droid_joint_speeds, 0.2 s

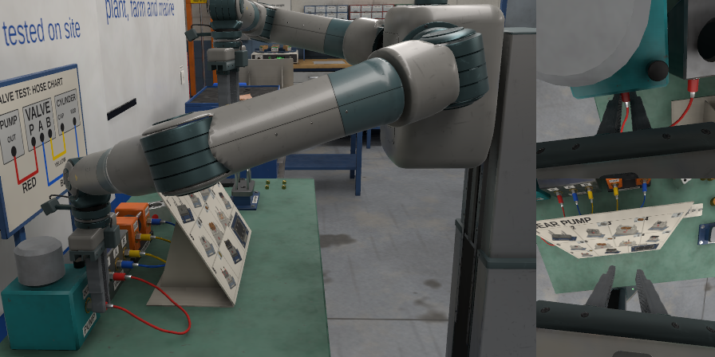R joints 100 43 -83 126 -76 97 99, 473 -179 364, 0 0 -100, -26 -97 0, 40. L joints 77 27 -98 76 81 -73 -129, 693 177 68, 1 0 -100, 0 -100 0, 15. Torso joints 802. Base. Camera 307 1133 607, 6 -96 -29, -100 -5 -2

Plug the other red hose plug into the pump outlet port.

[0.00, 0.00, 0.00, -0.01, 0.00, 0.00, -0.01, 0.69, 0.00, -0.01, 0.00, -0.02, 0.00, 0.00, -0.01, 1.00, 0.000, 0.000, 0.000, 0.00]
